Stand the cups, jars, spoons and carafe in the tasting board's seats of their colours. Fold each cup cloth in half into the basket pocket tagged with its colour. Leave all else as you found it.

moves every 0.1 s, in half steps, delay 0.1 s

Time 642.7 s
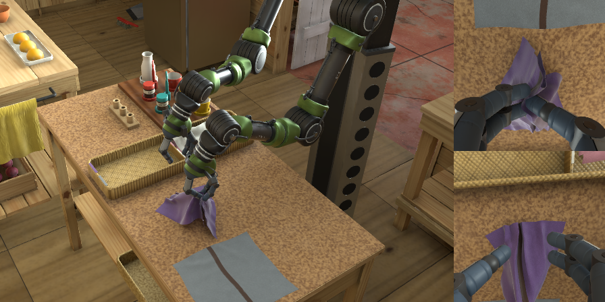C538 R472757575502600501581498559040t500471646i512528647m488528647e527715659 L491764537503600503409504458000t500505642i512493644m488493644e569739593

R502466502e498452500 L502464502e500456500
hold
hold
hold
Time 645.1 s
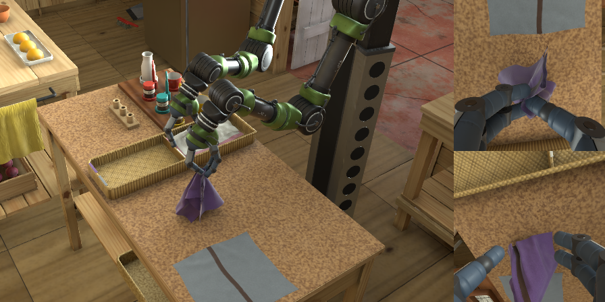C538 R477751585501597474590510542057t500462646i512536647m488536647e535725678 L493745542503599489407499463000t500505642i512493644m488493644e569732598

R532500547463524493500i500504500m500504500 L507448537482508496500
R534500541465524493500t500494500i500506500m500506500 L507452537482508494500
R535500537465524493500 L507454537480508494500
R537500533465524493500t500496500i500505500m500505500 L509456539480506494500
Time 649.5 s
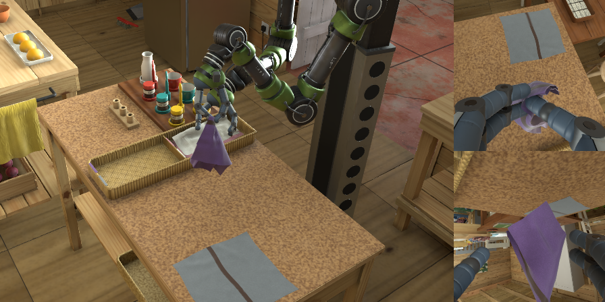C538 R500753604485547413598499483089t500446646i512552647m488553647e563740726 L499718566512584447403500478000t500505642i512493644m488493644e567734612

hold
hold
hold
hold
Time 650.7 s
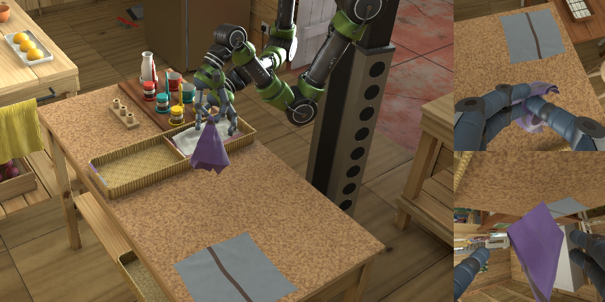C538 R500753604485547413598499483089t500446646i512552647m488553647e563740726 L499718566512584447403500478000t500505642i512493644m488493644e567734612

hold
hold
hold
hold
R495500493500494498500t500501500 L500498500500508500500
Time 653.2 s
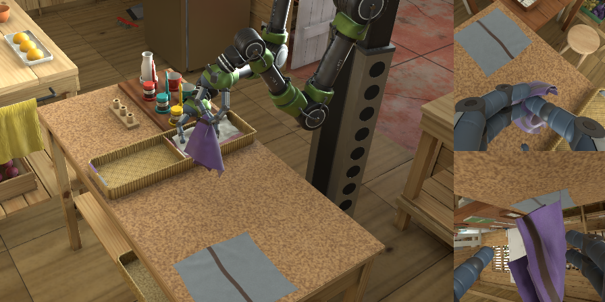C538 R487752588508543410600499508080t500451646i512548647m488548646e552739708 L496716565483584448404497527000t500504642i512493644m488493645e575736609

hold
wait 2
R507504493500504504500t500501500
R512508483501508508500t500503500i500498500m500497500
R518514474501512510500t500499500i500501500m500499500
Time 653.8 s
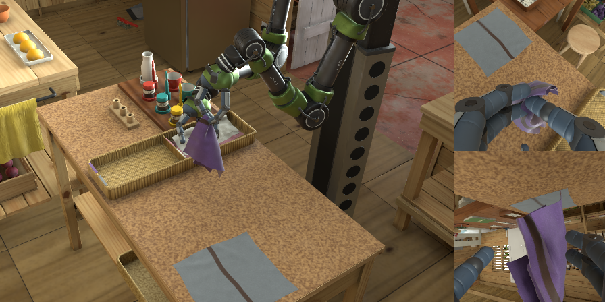C538 R487752588507544410600500508080t500451646i512548647m488548646e552739708 L496716565483584448404497527000t500504642i512493644m488493645e575736609

R523516466501514512500t500504500i500496500m500495500
R523518462499516514500t500501500i500499500m500499500
R523516462499516514500t500505500i500497500m500496500
R519514470499514512500t500500499i500500499m500499500
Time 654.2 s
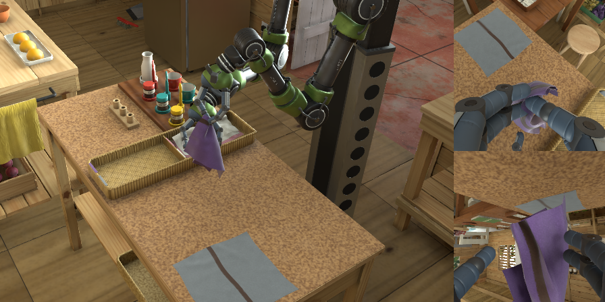C538 R490755583498544410600506501075t500453646i512546647m488545646e553739707 L496716565483584448404497527000t500504642i512493644m488493645e575736609

R516510477499510510500i500499499m500501500
Rt500499500m500501500
hold
hold
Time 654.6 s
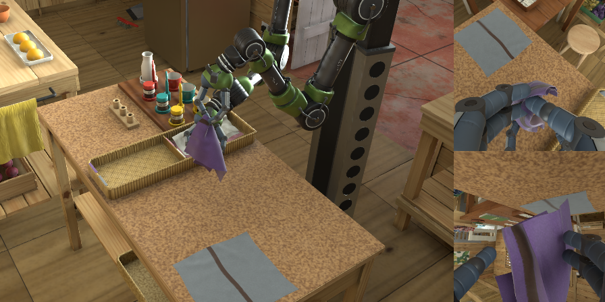C538 R492757578490544411599512494074t500454645i512545646m488545646e553738705 L496716565483584448404497527000t500504642i512493644m488493645e575736609

R502498500t500505500i500495500m500496500
Rm500495500
Rt500505500
Rt500506499i500495500m500495500
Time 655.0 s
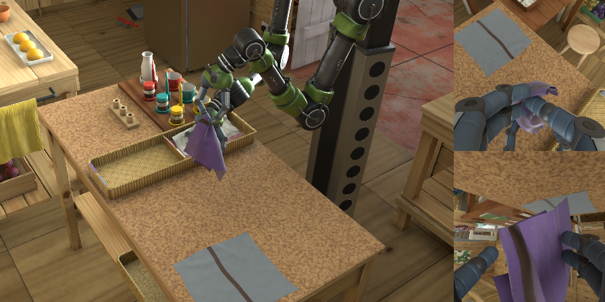C538 R492757578489544411599512494068t500457645i512542646m488542646e553738704 L496716565483584448404497527000t500504642i512493644m488493645e575736609

Rt500503500m500497500
Rt500505500i500490500m500490500
Rt500505500i500495500m500495500
Rt500505500i500495500m500495500
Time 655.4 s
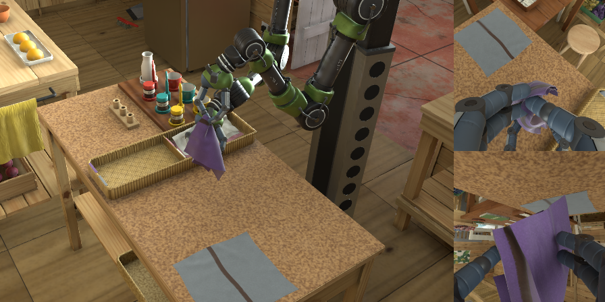C538 R492757578489544411599512494057t500462645i512536646m488537647e553738704 L496716565483584448404497527000t500504642i512493644m488493645e575736609

Rt500505500i500496500m500496500
Rt500504500
Rt500513497i500490498m500489498
Rt500520494i500484496m500483496
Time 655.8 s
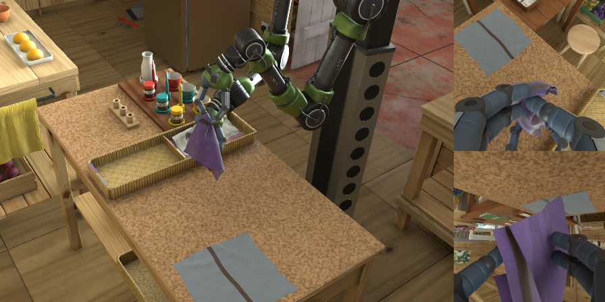C538 R492757578489544411599512494046t500468645i512531646m488531647e553738704 L496716565483584448404497527000t500504642i512493644m488493645e575736609

Rt500519494i500484496m500484496
Rt500516495i500486497m500486497
Rt500509498i500491499m500491498
Rt500502501i500496500m500496500
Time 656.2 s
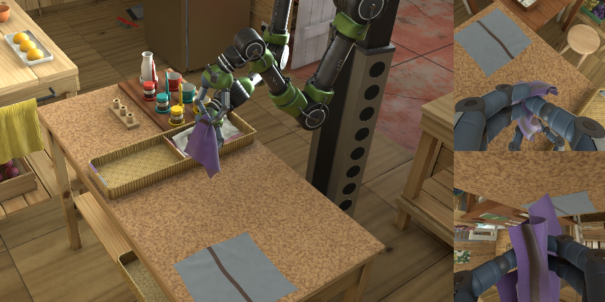C538 R492757578489544411599512494008t500489639i512514642m488514643e553738704 L496716565483584448404497527000t500504642i512493644m488493645e575736609

Rt500497504i500500502m500500502
Rt500495504i500502503m500502503
Rt500495503i500503502m500503502
Rt500496502
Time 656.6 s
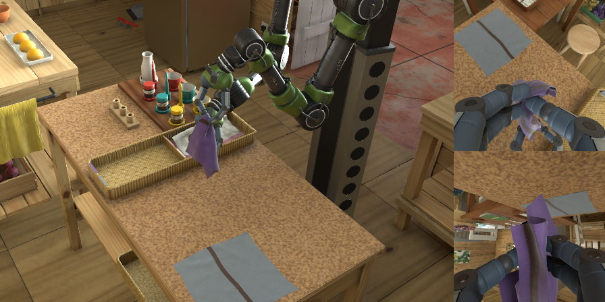C538 R492757578489544411599512494005t500489642i512511644m488511644e553738704 L496716565483584448404497527000t500504642i512493644m488493645e575736609

Rt500497502i500501501m500501501
Ri500501501m500501501
Rt500498501i500501501m500501501
hold
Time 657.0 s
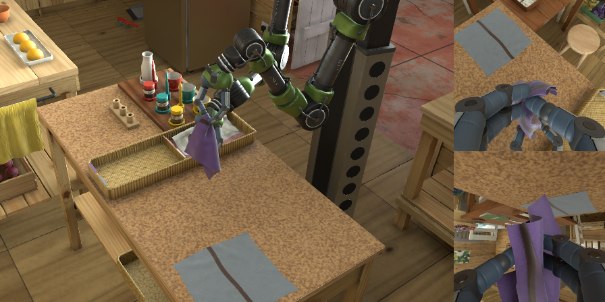C538 R492757578489544411599512494011t500485644i512514646m488513646e553738704 L496716565483584448404497527000t500504642i512493644m488493645e575736609

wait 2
Rt500503499i500498499m500498499
Rt500510496i500493497m500492497
Rt500517492i500487495m500487495
Rt500516492i500487495m500487495
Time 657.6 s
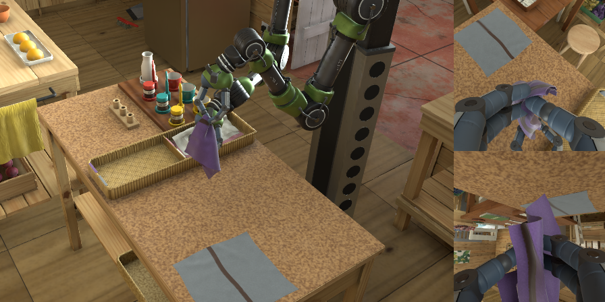C538 R492757578489544411599512494003t500490642i512510644m488510644e553738704 L496716565483584448404497527000t500504642i512493644m488493645e575736609

Rt500511495i500490497
Rm500491497
hold
Rt500511495i500492496m500490496
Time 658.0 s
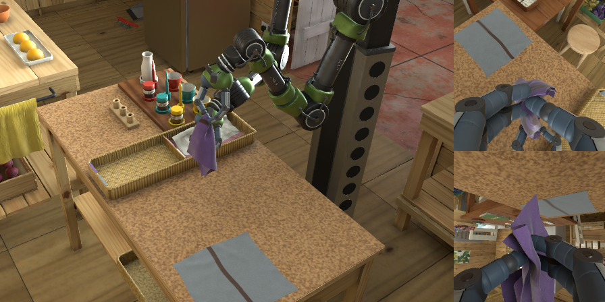C538 R492757578489544411599512494000t500494641i512506643m488507644e553738704 L496716565483584448404497527000t500504642i512493644m488493645e575736609

Ri500491496
hold
hold
hold
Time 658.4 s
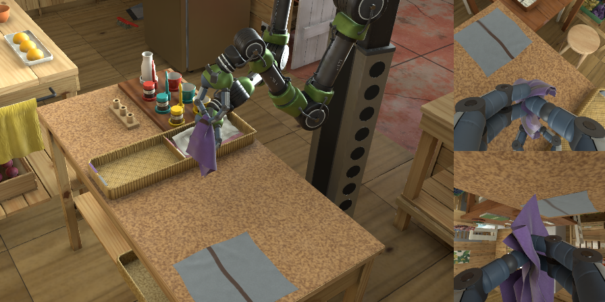C538 R492757578489544411599512494000t500494641i512505644m488507644e553738704 L496716565483584448404497527000t500504642i512493644m488493645e575736609

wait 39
R499494506506502501500 L502502496504496500500
R499490510514500503500 L505506492510494501500
R497484516522500504500 L505510486514490499500
R496480520526496502500 L505512484518488498500
R494478522530494503500 L504514482518486498500
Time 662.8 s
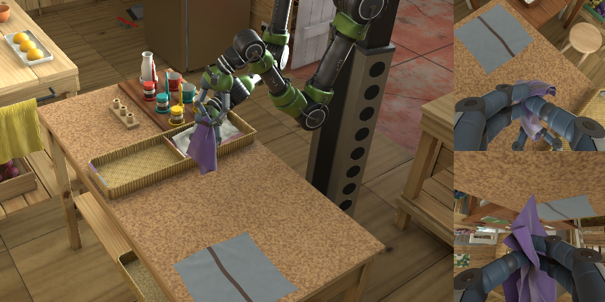C538 R492756579489549413599513494000t500494641i512505644m488507644e553738704 L496718563484586451403496524000t500504642i512493644m488493645e574736608

R496476524534492501500 L504516480520482498500
R496476526536490501500 L504518480522482496500
R498474526538486499500 L504518478522480496500
R498472526538486497500 L504518480522480496500
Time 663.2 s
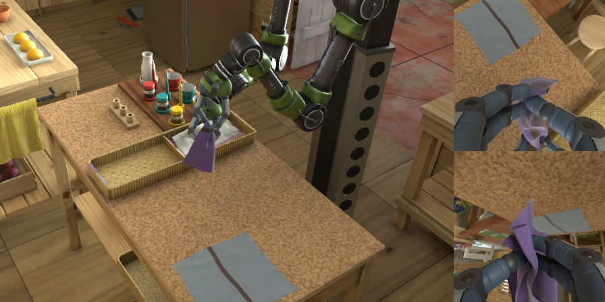C538 R491753583491563423599515500000t500494641i512505644m488506644e551738701 L497720560490591460401495515000t500504642i512493644m488493645e572735605

R498472524538484497500 L504518480522480498500
R498470522536486497500 L504518482522482500500
R498472518534488497500 L503520484524484500500
R501472516534492497500 L503520486524486502500
